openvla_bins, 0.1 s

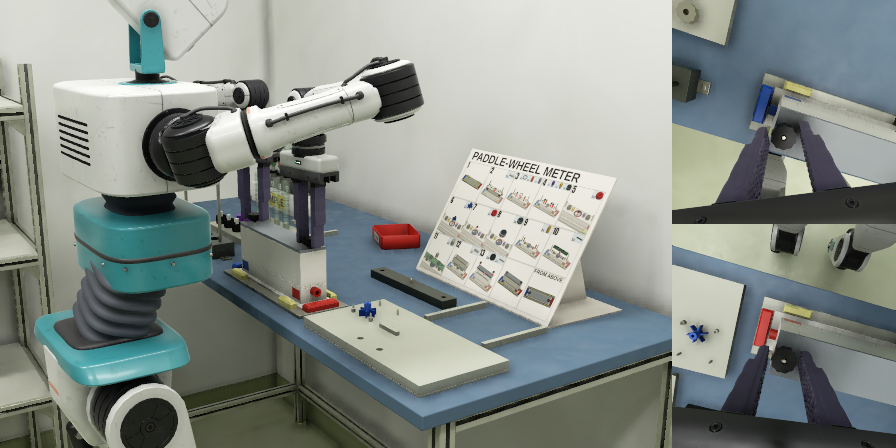R -50 28 1589, 1 97 24, -62 -18 76, 37. L -177 -22 1791, 1 97 24, 85 12 -52, 37. Base. Camera 550, -1 -97 -24

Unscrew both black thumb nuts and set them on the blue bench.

127 128 128 129 169 138 73 128 128 128 128 169 138 74 128 128 128
